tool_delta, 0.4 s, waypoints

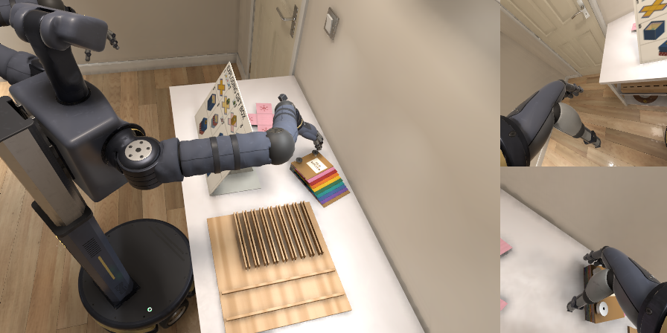R 266 945 885, 0 100 0, 99 0 17, 96, tips 15 -9 124, 21 102 125, 4 102 126, -13 103 121, -27 101 104. L -501 720 1096, 0 100 0, -66 0 -75, 96, tips 15 12 123, 21 -106 124, 4 -106 125, -13 -107 122, -28 -104 102. Base. Camera 1002, 5 78 63, 100 -6 0

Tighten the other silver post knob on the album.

R500500482t500500500i500499500m500499500r500500500l500502500 L500500500 B500500500
